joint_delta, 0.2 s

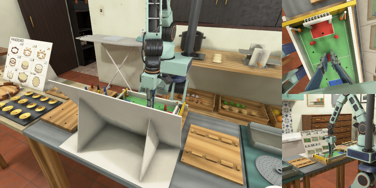R joints 3 28 15 130 -17 23 -63, 389 66 868, 0 1 -100, 100 -1 0, 12. Torso joints 380. Base. Camera 960 274 1296, -79 -36 -50, -42 91 1

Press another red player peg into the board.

R497503498499499498503488 B500500500
